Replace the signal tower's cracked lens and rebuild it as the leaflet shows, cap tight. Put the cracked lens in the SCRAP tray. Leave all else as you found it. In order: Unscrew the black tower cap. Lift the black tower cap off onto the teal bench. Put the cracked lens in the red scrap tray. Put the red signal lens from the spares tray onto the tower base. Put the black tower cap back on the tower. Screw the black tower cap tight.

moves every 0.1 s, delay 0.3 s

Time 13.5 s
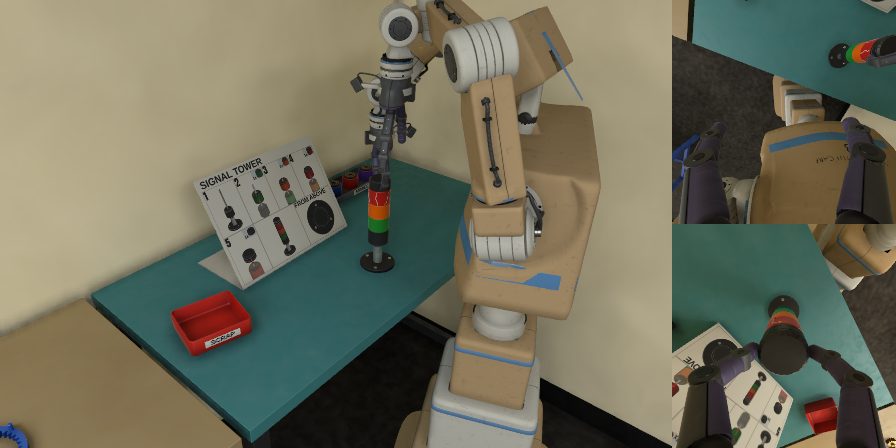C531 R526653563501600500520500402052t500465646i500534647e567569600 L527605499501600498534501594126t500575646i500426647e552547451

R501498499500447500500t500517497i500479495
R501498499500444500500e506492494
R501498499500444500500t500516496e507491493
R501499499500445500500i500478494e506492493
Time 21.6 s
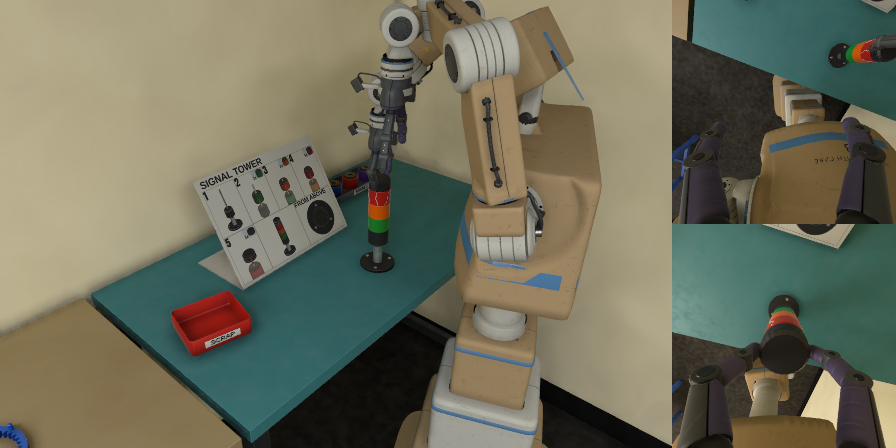C531 R528653565500600501530499596048t500468646i500533646e574560592 L527605499501600498534501594126t500575646i500426647e552547451

R500499498500444500500e499501499
R500499498500445500500
R500499498500446500500
R500499498500456500500
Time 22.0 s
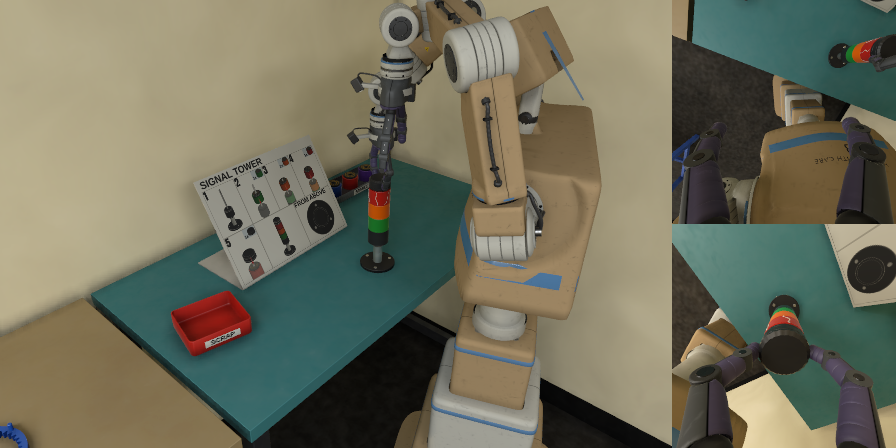C531 R527653566499600500452500588048t500468646i500533646e574560592 L527605499501600498534501594126t500575646i500426647e552547451

R500499498499465500500
R500500498499469500500e510490479
R501499498500474501500e516484460
R501498498500485501500e512489467
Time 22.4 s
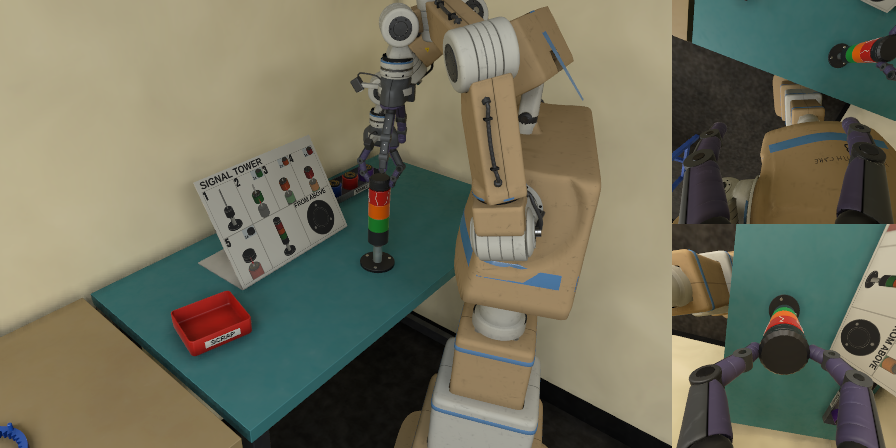C531 R526653566500600500407500537048t500467646i500532646e575559590 L527605500501600498534501594126t500575646i500426647e552547451

R501499498500495500500
hold
hold
R501499498500502500500t500510498i500486497
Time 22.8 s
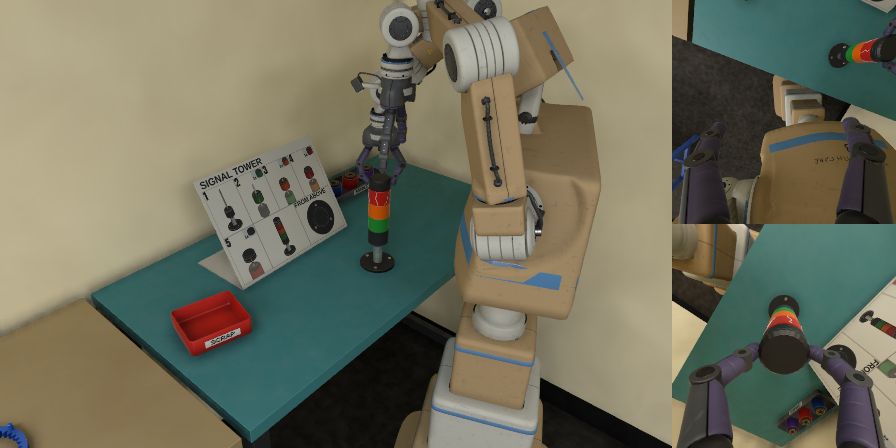C531 R526653566500600499400500508048t500467646i500532646e580554578 L527605499501600498534501594126t500575646i500426647e552547451

R501499498500503500500t500502500i500496500e497502506
R501499498500505500500t500498500i500501500e497502508
R501499499500509500500t500496500i500503500e496503510
R501499499500526500500t500494500i500506500e492507520
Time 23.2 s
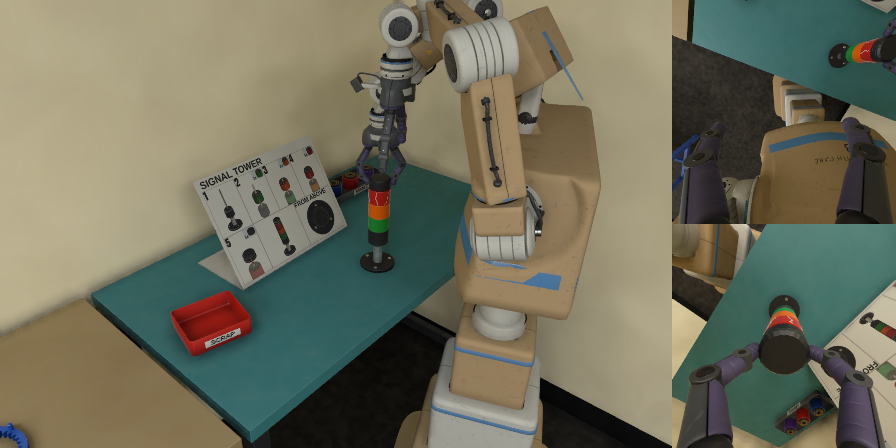C531 R526653566500600500400500508049t500467646i500532646e580554579 L527605499501600498534501594126t500575646i500426647e552547451

R501499499500544500500t500489500i500511500e487512530
R501499500500554500500t500492500i500509500e485515530
R501498500500555500500t500496500i500505500e487513521
R502499500501554500500e491510513
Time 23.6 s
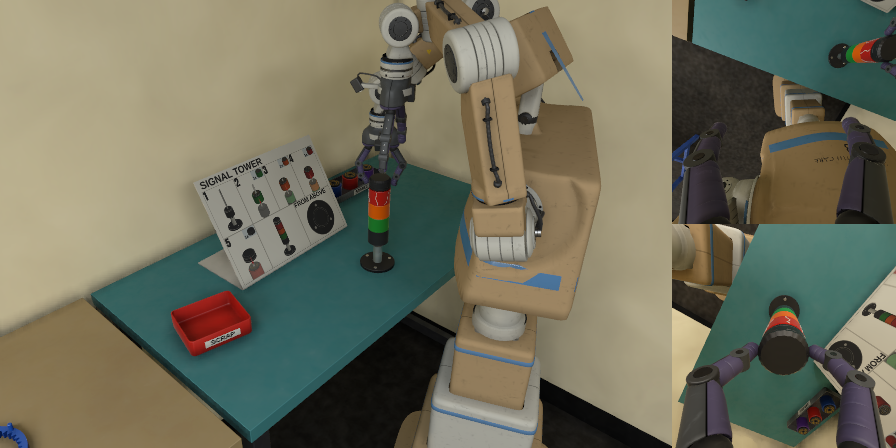C531 R526653565500600499406500534058t500462646i500537646e577557587 L526605499501600498534501594126t500575646i500426647e552547451

R502499499501554500500e492508508
R502499499501556500500e493508506
R501499499500555500500e493507506
R501500499500556500500
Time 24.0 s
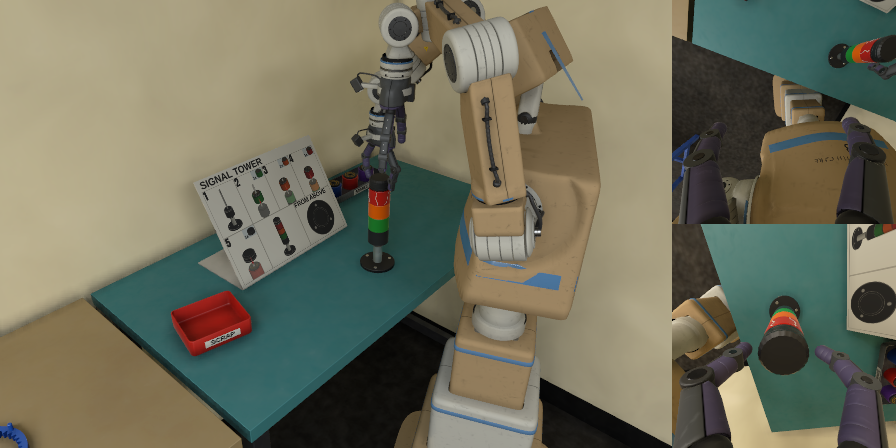C531 R527653566499600500459500591071t500456646i500543646e573561594 L526605499501600498534501594126t500575646i500426647e552547451

R501499499500555500500
R501499500500555500500
R501498500501555500500
R501498500501556500500
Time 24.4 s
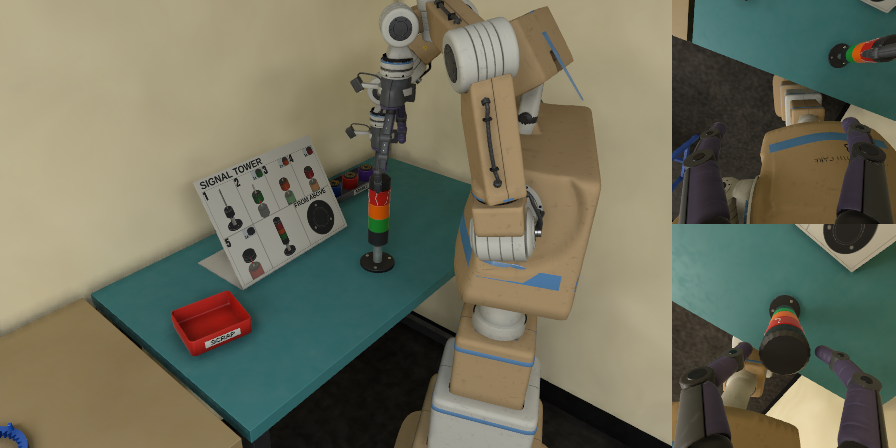C531 R528653565500600500537500593071t500456646i500543646e571564597 L526605499501600498534501594126t500575646i500426647e552547451

R502499499500555500500
R502499499500556500500e497504501
R501499500500555500500e498502499
R501499500500555500500
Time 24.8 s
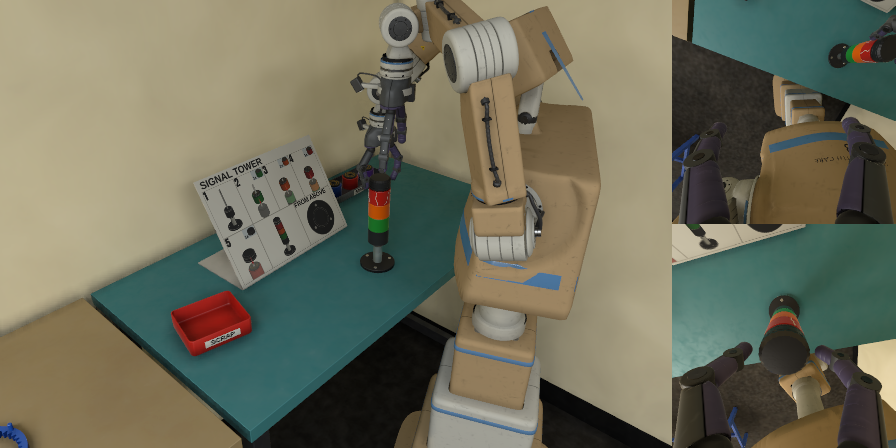C531 R528652564500600501592500538071t500456646i500543646e568568600 L527605499501600498534501594126t500575646i500426647e552547450

R501499499500556500500
R501499499500556499500e496504500
R501499499500555499500e499500498
R502499499500555500500e499501499
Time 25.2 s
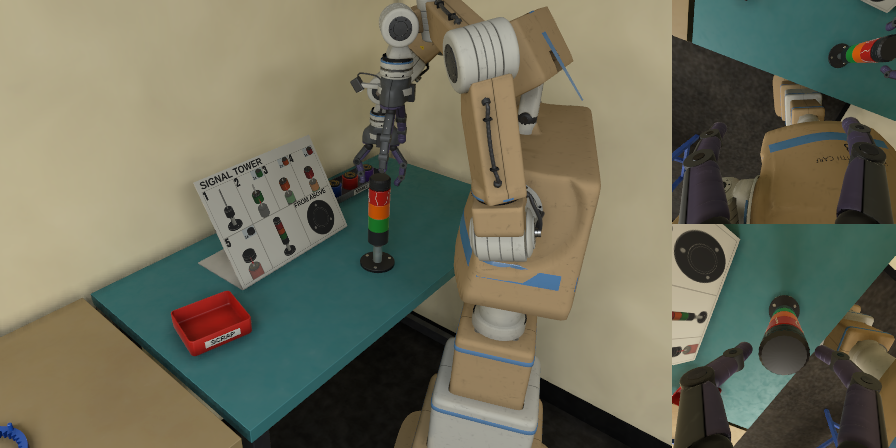C531 R527652563500600500592500460071t500456646i500543646e567570601 L527605499501600498534501594126t500575646i500426647e552547451

R502498499500551500500e500499499
R501498499500534500500e500499498
R501499499
R501500499500502500500
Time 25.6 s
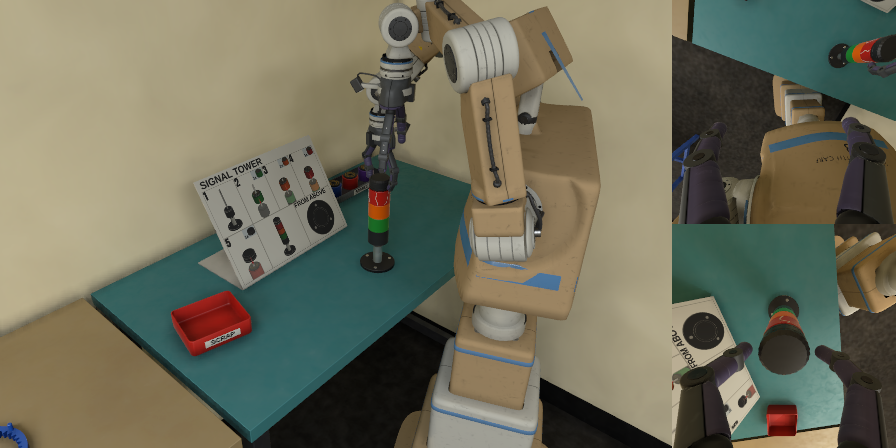C531 R526653563501600500536499407071t500456646i500543646e567569601 L526605499501600498534501594126t500575646i500426647e552547451

hold
Rt500506500i500494500
R502498500500499500500t500512500i500488500
R501498500500498500500t500512500i500488500
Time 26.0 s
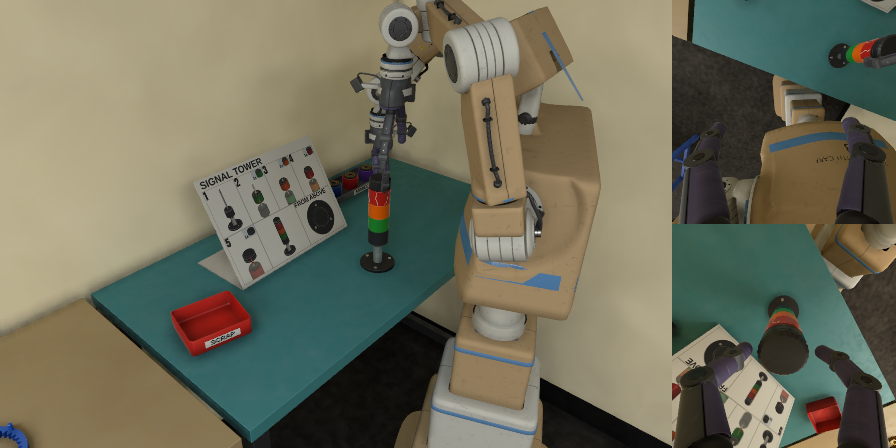C531 R525653563501600500516500401071t500456646i500543646e567569600 L526605499501600498534501594126t500575646i500426647e552547451

R501499500500497500500t500511500i500488500
R501499499500497500500t500502499i500496499
R501499499500496500500t500507498i500488498
R501499499500492500500t500513496i500480495
